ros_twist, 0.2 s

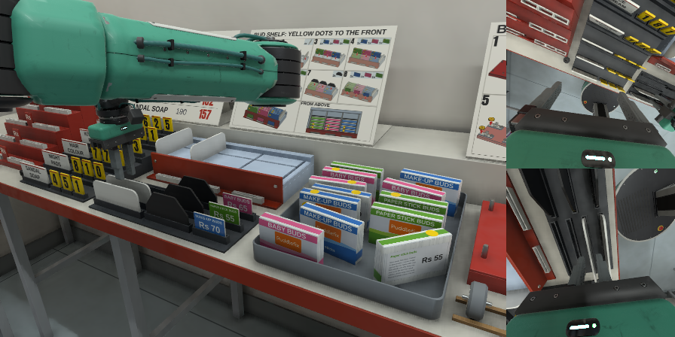R 464 -73 908, 0 0 -100, -97 23 0, 22. L 557 250 1102, 0 0 -100, 0 -100 0, 110. Base. Camera -194 -627 1226, 87 32 -38, 33 -94 -5

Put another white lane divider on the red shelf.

right_twist: {linear: {x: 0.005, y: -0.003, z: -0.070}, angular: {x: 0.00, y: -0.02, z: 0.00}}
right_gripper: {position: 0.022}
left_twist: {linear: {x: 0.000, y: 0.000, z: 0.000}, angular: {x: 0.00, y: 0.00, z: 0.00}}
left_gripper: {position: 0.110}
cmd_vel: {linear: {x: 0.000, y: 0.000}, angular: {z: 0.00}}
